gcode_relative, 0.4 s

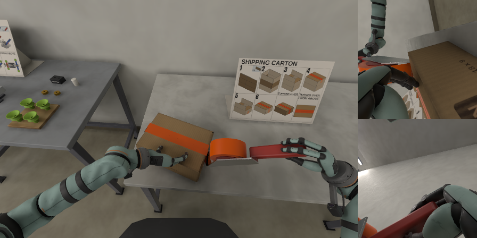R 308 -276 267, 49 83 -26, 10 24 97, 19, tips 8 19 104, 19 48 104, 2 53 106. L 384 22 114, 74 -36 -56, 39 92 -7, 81, tips 11 8 102, 17 -82 106, 3 -90 105. Base. Head 0 45. Camera 117 -2 620, 64 0 -76, 0 -100 0

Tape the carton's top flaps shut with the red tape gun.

T1 G91 G1 X-3.1 Y-7.6 Z-1.8 A-8.7 B4.0 C-0.2 S1.7
T1 M100 (middle) 0.4 1.7 0.5
T2 G91 G1 X0.0 Y0.0 Z0.0 A0.0 B0.0 C0.0 S66.0
T2 M100 (thumb) -0.1 -0.3 -0.1
